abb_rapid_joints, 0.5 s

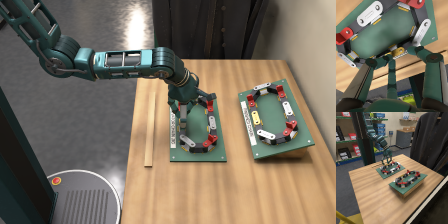R joints 6 16 80 24 -63 142, 535 -11 69, 0 1 -100, -89 -46 -1, 26, tips 0 -7 154, 42 24 153, -7 4 154. Torso joints 839. Base. Camera 453 -681 752, 4 71 -70, 100 -5 1
MoveAbsJ [6.5,16.3,79.9,23.8,-63.0,142.0], vmax, fine, tool0;
g_MoveTo 26.0;
Set_thumb [0.0,-7.0,153.8];
Set_index [42.0,24.3,152.5];
Set_middle [-7.2,4.1,153.8];
Set_torso [839.1];
Set_base [0.0,0.0,0.0];

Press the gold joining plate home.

MoveAbsJ [6.9,16.3,80.0,24.1,-63.2,141.6], vmax, fine, tool0;
g_MoveTo 6.3;
Set_thumb [0.0,-4.8,152.9];
Set_index [34.4,19.2,152.6];
Set_middle [-3.5,2.5,152.2];
